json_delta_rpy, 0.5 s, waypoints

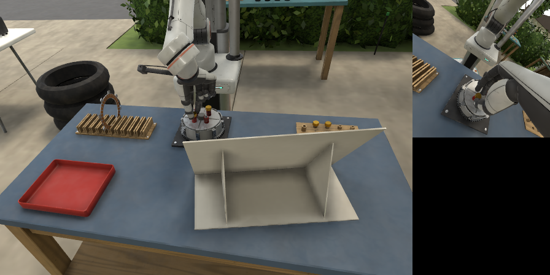R 553 84 112, 0 -3 -100, -100 4 0, 19, tips 22 46 177, 34 87 178, 9 87 178, -14 57 94, -31 56 85. Base. Camera 1305 315 636, -75 -19 -64, -19 98 -7

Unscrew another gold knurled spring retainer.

{"arm": {"position": {"x": -0.4, "y": -0.5, "z": -8.8}, "rotation": {"roll": 1.1, "pitch": 0.2, "yaw": -26.1}, "thumb": {"thumb_x": 0.2, "thumb_y": 0.1, "thumb_z": 0.0}, "little": {"little_x": 0.3, "little_y": 0.1, "little_z": 0.0}}}
